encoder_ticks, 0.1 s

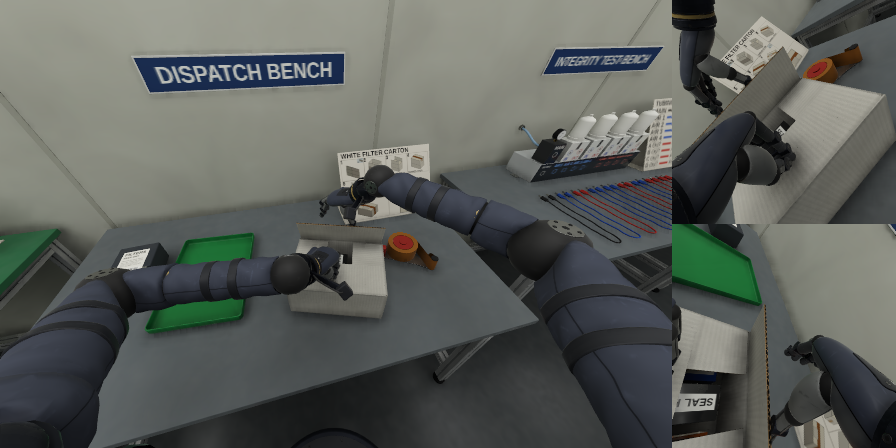R joints 84 12 -88 67 83 -46 -12, 656 66 964, 18 0 -98, 43 90 8, 96, tips 8 -9 123, 21 105 124, 4 106 125, -12 107 121, -28 104 102. L joints 59 41 -80 123 22 -72 67, 497 67 898, 17 -6 -98, -93 31 -18, 0, tips 14 -47 122, 22 -51 126, 4 -51 125, -12 -50 122, -28 -53 109. Torso joints 692. Base. Head 7 41. Camera 131 10 1412, 75 9 -66, 12 -99 0
3006,2189,1044,2811,2996,1530,1912,96,8,-9,123,21,105,124,4,106,125,-12,107,121,-28,104,102,2718,2511,1139,3447,2296,1232,2810,0,14,-47,122,22,-51,126,4,-51,125,-12,-50,122,-28,-53,109,692,0,0,2048,2126,2517

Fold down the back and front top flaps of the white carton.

2980,2201,1040,2823,3034,1526,1911,96,17,-13,123,21,106,124,4,107,125,-12,107,121,-28,104,102,2713,2510,1135,3438,2295,1239,2809,0,17,-61,116,20,-40,121,4,-46,123,-12,-51,122,-28,-53,109,691,0,0,2048,2127,2517
